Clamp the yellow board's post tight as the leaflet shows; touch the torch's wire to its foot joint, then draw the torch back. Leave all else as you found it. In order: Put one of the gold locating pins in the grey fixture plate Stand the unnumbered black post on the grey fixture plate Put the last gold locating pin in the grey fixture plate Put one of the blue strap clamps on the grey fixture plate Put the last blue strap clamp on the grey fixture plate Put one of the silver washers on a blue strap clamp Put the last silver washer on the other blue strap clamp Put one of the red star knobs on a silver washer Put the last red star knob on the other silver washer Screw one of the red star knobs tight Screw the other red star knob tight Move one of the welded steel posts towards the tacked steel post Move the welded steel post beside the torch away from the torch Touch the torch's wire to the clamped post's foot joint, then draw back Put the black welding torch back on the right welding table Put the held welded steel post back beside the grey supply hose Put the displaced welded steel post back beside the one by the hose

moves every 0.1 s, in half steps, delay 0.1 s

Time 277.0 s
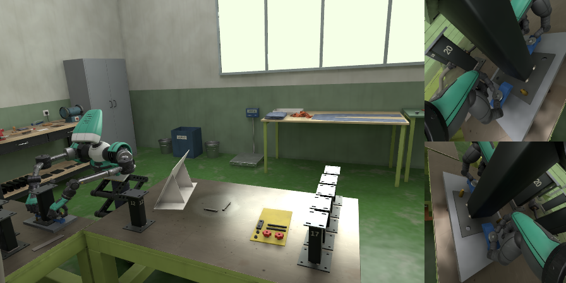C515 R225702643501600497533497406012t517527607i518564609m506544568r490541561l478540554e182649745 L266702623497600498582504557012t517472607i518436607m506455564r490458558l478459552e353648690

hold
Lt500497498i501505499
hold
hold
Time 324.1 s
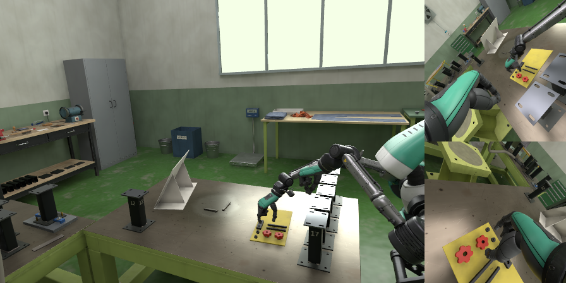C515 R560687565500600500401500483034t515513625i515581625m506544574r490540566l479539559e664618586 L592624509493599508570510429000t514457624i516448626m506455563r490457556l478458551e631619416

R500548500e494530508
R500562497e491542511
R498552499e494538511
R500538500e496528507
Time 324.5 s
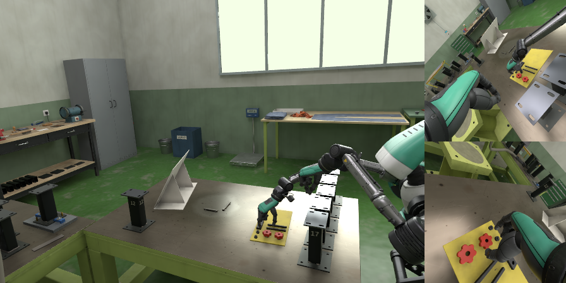C515 R560696565500600500401500483034t515513625i515581625m506544574r490540566l479539559e662625588 L591624509493599508570510429000t514457624i516448626m506455563r490457556l478458551e631619416

R502526501e498522506
R500524500e499520504
R500522500e497518503
Re497512503
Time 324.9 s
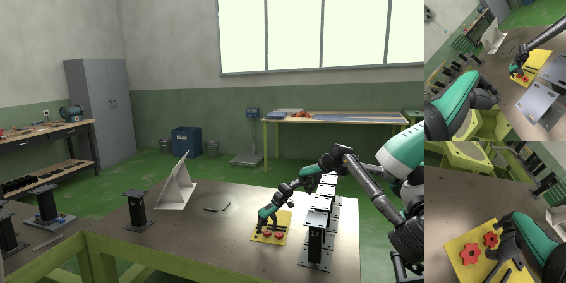C515 R560702565500600500401500483034t515513625i515581625m506544574r490540566l479539559e662630589 L592624509493599508570510429000t514457624i516448626m506455563r490457556l478458551e631619416

R500502500
hold
hold
hold
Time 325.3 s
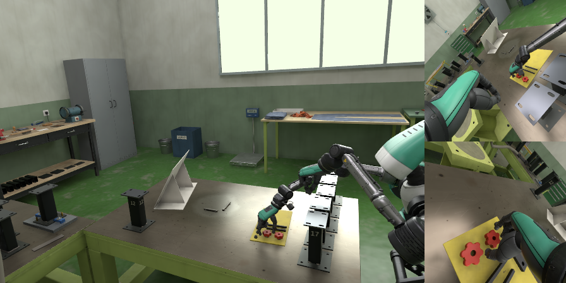C515 R560703565500600500401500483034t515513625i515581625m506544574r490540566l479539559e662630589 L592624509493599508570510429000t514457624i516448626m506455563r490457556l478458551e631619416

Rt500505500i500495500
hold
Rt500505500i500495500
Rt500505500i500495500
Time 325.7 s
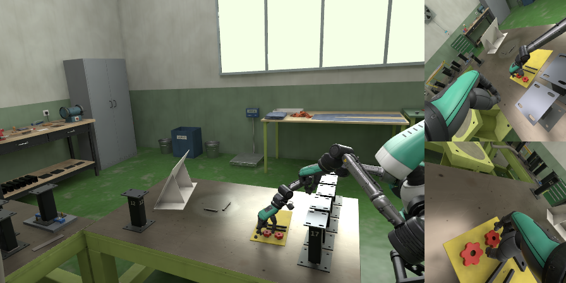C515 R560703565500600500401500483028t515517625i515576625m506544574r490540566l479539559e662630589 L592624509493599508570510429000t514457624i516448626m506455563r490457556l478458551e631619416

Ri500495500
Rt500504500i500495500
Rt500505500i500495500
Rt500505500i500495500
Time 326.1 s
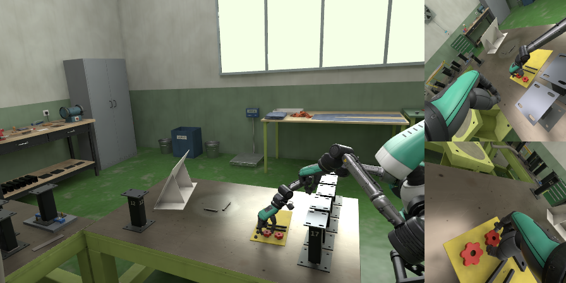C515 R560703565500600500401500483020t515522625i515571626m506544574r490540566l479539559e662630589 L592624509493599508570510429000t514457624i517448626m506455563r490457556l478458551e631619416

Rt500502499i500498499
Rt500506498i500494498m500499499r500500499
Rt500511497i501490497m500500497r500500497l500500497
Rt501513497i502487497l501500497
Rm500500497r500500497
Rt501510498i501490498m500500497r500500497l501501498
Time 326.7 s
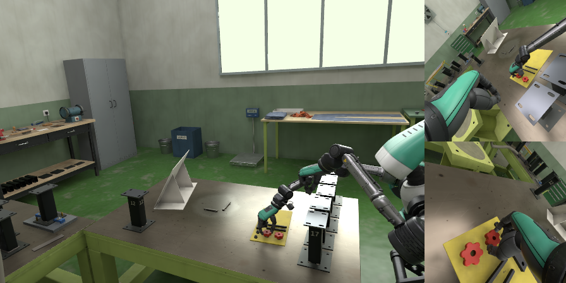C515 R560703565500600500401500483018t515524624i516569625m506544571r490540563l479539557e662630589 L592624509493599508570510429000t514457624i517448626m506455563r490457556l478458551e631619416

Rt500505499i500495499m500500497l501500498
Rm500500497r500500497l500500498
Rm500500497l500500498
Rt501506499m500500497r500501498 L500502503499502502500
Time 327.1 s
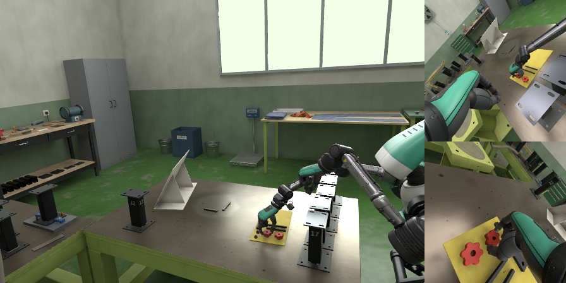C515 R560703565500600500401500483019t515523624i515569625m506544567r490540560l479539554e662630589 L592624509493599508570510429000t514457624i517448626m506455563r490457556l478458551e631619416

R503484500 L495520519499518504500t501496498i501504498m500500502r500501502l500501501
R503466500l500501499e507492514 L488540537498538506500t501515501i499486501m500501504r500501504l501502505e481522510
R503438503r499501499e512488523 L478560555498556509500t501524501i498471501m500501509r500502508l501503506
R508420509497500500500e519488537 L474572566498564512500t500526501i498474500m500501505r500501505l501502507
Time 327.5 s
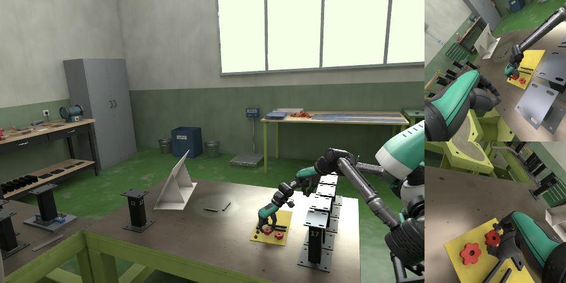C515 R560697565500600500401500483019t515523624i515569625m506544566r490541558l479540553e663629591 L589631515491599508552511415007t515469625i516436626m506456567r490458560l479460555e628622418

R537412533484492510500 L474576572497570513500t499518499m500500503
R568420562468484520500t500507499i501494499r500501500 L475576571497570513500t500509499m500500504r500500502
R590428582457478527500t500508499i501492499m500501499r500501499l500501499 L477576572497572513500
R593434585454476527500t500510498i501491498m500501498 L477576572497572513500r500500502
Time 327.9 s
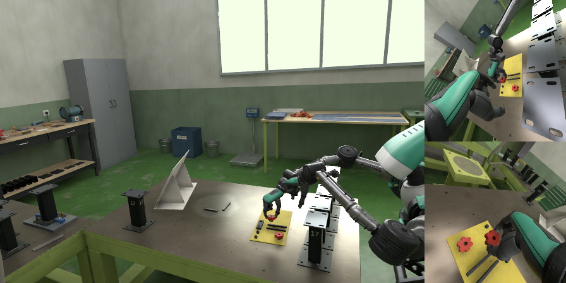C515 R571681574489598482404485476018t515523624i515569625m506544565r490542558l478541552e679627614 L584647530487599510505511401032t515486624i515420625m506456573r490459564l479461559e620627427

R593438585454476527500t500511498i501489498r500501498e627572607 L475576571497572513500
R594438580458478525500t501512497i502488497e617570578 L475576571499570514500r500501501
R598436570472482518500t501514497i502487497m500500499l500500499e608544555 L477578569499570514500r500501501
R601436560484488510500e600516539 L478576567499570514500
